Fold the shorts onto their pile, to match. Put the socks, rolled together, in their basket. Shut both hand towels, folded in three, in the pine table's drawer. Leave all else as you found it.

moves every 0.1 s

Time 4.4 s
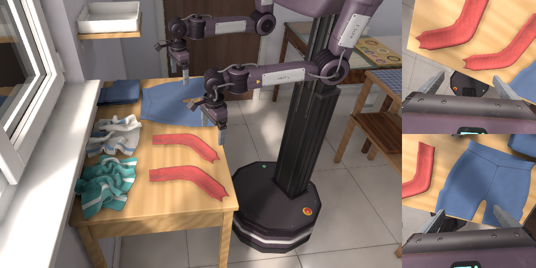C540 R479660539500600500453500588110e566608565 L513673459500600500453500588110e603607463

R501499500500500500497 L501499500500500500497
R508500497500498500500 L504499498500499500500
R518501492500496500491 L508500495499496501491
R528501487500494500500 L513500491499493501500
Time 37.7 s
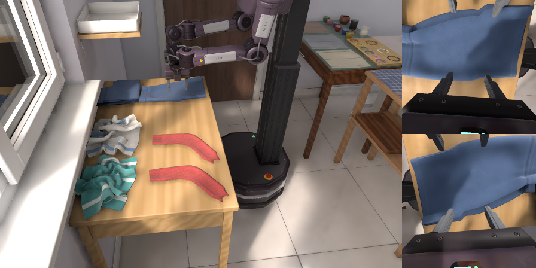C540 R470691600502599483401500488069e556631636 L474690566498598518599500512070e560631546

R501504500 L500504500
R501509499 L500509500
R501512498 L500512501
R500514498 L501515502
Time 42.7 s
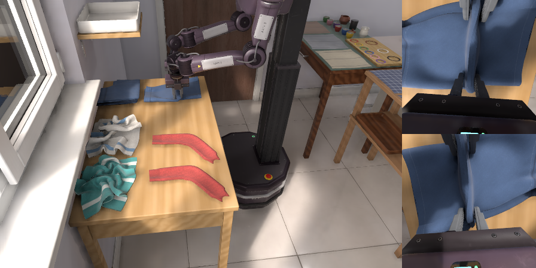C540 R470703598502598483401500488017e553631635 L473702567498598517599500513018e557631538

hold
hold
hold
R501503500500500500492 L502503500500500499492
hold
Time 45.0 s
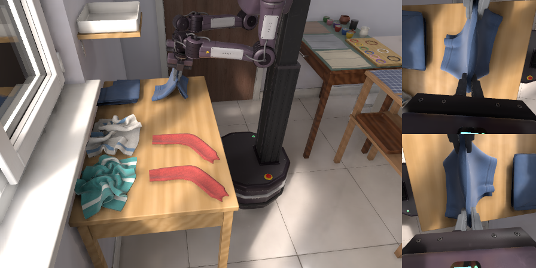C540 R468676599481596481403479487009e562631642 L472676567477596514597521511009e567632540

R494475499498500514500 L494475499499500513500
R493478499498500515500 L493478499498500514500
R492480499499500515500 L492480499498500515500
R491482499499500514500 L491481499499500515500
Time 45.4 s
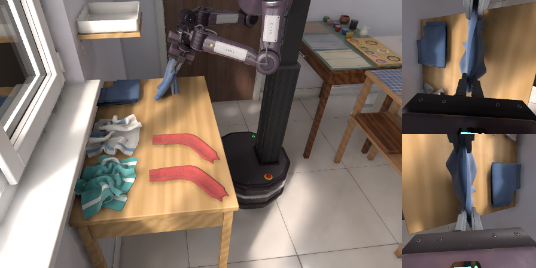C540 R465667598461590479410458488009e565631653 L469667566457590511590542510009e568630520

R490483499498500514500e500498521 L489483499499500514500
R490484499498500515500 L488485499499500514500
R489486499498500515500 L488486498499500515500
R488487499498500514500 L488487498499501515500
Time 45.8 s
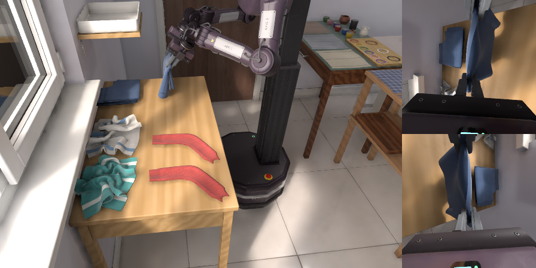C540 R460661597442578476421439490009e563630664 L464660566439578510579561509009e560620497

R487488498498500514500 L487489498499501515500
R487491499499500515500 L486492498498500515500
R486493499499500515500 L484494497498499515500
R484494499498500515500 L483494497499500515500
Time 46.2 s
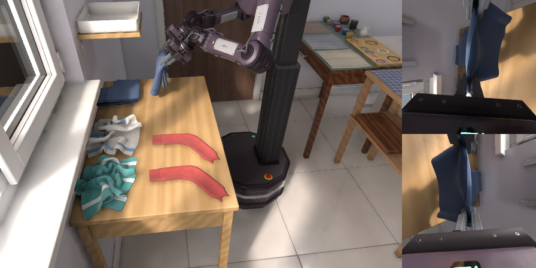C540 R453657596427563474437423491009e559628671 L457657565423563508564577507009e550611488

R481496499498500514500e497500499 L482495497499500515500
R480496498498500514500e495502496 L480495497498499515500
R478496498498500515500e492502497 L478495497498499515500
R476496498499500515500 L477497498498500514500
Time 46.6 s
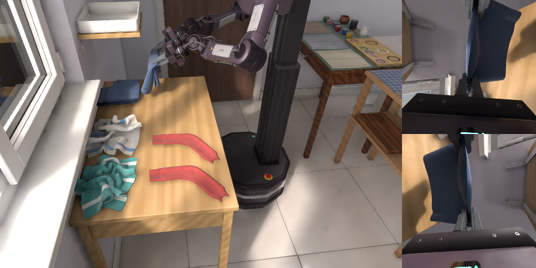C540 R443655595415545472455411494008e557629671 L447655563411545506545589505008e545611490

R474496498499500515500 L475497498499500514500
R474497499498500514500 L476498498499500514500
R480498499498500511500 L481498498499500512500
R487499499499500507500 L487498498499500508500
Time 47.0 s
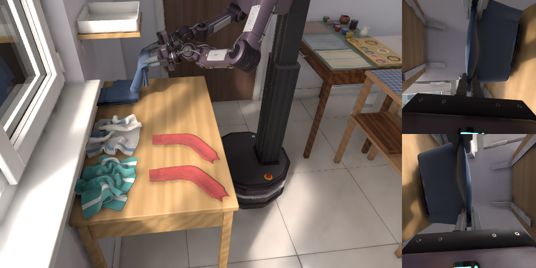C540 R433655594408528471472404496008e551629668 L437655562404528506528596503008e541614495

R495499500500500504500 L494498498499500504500
hold
hold
R501500501
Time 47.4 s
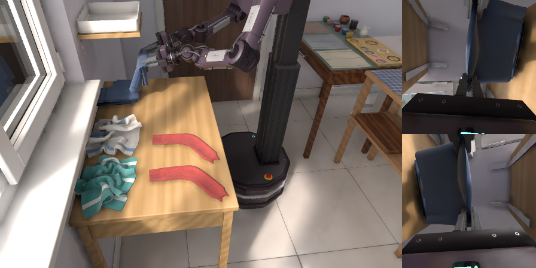C540 R432654594408525471475403496008e550629667 L436655562404526506526596502008e541614496

hold
hold
hold
hold
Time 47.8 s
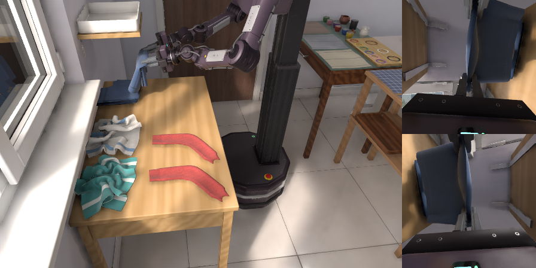C540 R432655594408526471475403496008e550629667 L436655562404526506526596502008e541614496

hold
hold
hold
L501499500
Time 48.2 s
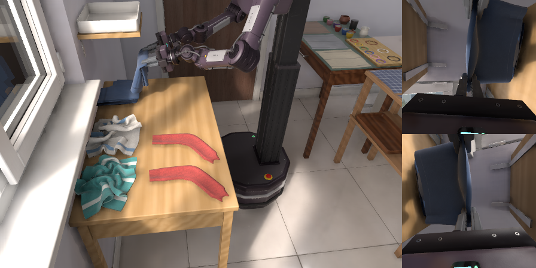C540 R432655594408526471475403496008e550629667 L436655562404526506526596502008e541614496

hold
R501499501
hold
hold
